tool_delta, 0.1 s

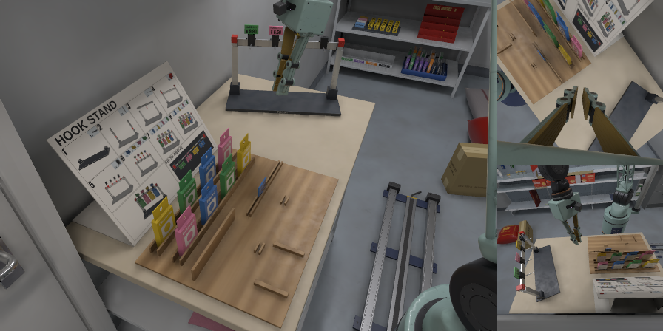R 97 460 895, -20 98 -6, -37 -2 93, 14. Base. Camera 1529, 1 64 76, 100 -1 0

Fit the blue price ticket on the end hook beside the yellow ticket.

R523458531507500474500 B500500500
